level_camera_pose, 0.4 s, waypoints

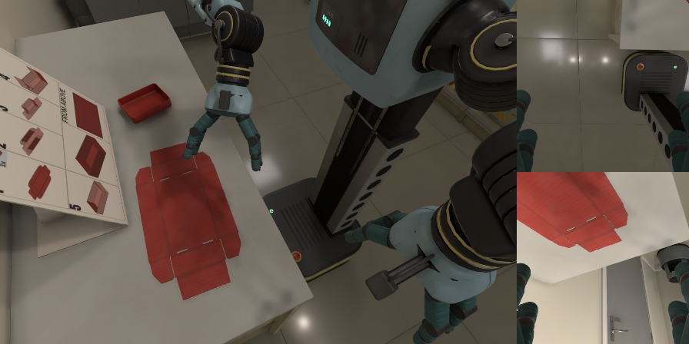R -54 439 329, -12 77 -63, 98 1 -18, 112, tips 19 -66 131, 19 66 131, -19 66 131, -19 -66 131. L 180 358 88, 0 100 0, -43 0 90, 112, tips 19 66 131, 19 -66 131, -19 -66 131, -19 66 131. Base. Camera 633, 2 83 56, 100 -3 0
R486610332488577437598501482112t500500500i500500500m500500500r500500500 L545590272500600500457500590112t500500500i500500500m500500500r500500500 B500500500

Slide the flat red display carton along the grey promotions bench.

R495627363495598483597509524112
